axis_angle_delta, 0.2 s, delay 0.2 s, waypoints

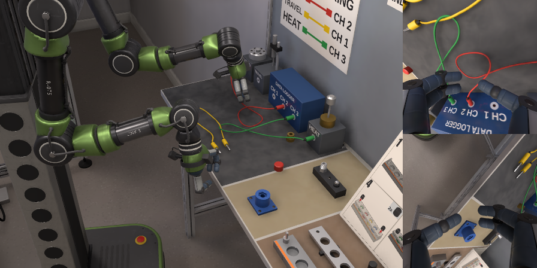R 419 -238 70, 41 27 -87, 36 83 42, 26, tips 0 -22 130, 12 21 130, -12 21 130. L 581 140 73, 22 -28 -93, 18 95 -25, 26, tips 0 22 130, 12 -21 130, -12 -21 131. Base. Camera 307 -1244 989, 7 80 -60, 99 -10 -2

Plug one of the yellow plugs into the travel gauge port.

right position: 0.0 0.2 0.0; rotation: -0.69 0.59 0.42 0.5; gripper: 2.6; thumb: 0.0 0.0 0.0; index: 0.0 0.0 0.0; middle: 0.0 0.0 0.0
left position: 0.0 0.4 -0.2; rotation: -0.87 0.16 0.47 0.7; gripper: 2.6; thumb: 0.0 0.0 0.0; index: 0.0 0.0 0.0; middle: 0.0 0.0 0.0
base: -0.1 -0.2 -0.7
